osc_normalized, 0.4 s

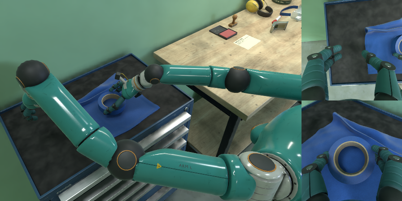R 653 306 102, 55 52 -65, 69 -72 0, 102, tips 0 -62 146, 12 55 147, -12 58 147. L 639 551 220, 44 0 -90, -12 -99 -6, 49, tips 0 33 146, 12 -33 147, -12 -33 147. Camera 11 617 791, 55 -45 -71, -63 -77 0

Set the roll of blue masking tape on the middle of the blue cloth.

[0.022, 0.012, -0.047, 0.009, -0.014, -0.005, -0.38, 0.000, 0.000, 0.000, 0.000, 0.000, 0.000, 0.000, 0.000, 0.000, 0.000, 0.000, 0.000, 0.000, 0.000, 0.000, 0.22, 0.000, 0.000, 0.000, 0.000, 0.000, 0.000, 0.000, 0.000, 0.000]
